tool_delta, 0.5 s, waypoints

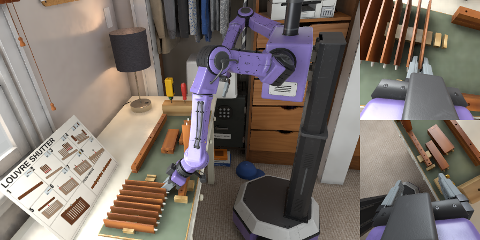R 134 544 1180, -33 77 -55, -85 1 52, 94. L -120 715 709, -63 77 13, 20 0 98, 15. Base. Camera 746, -4 50 86, 100 9 0

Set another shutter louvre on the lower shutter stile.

L500500500499500499485 B500500500
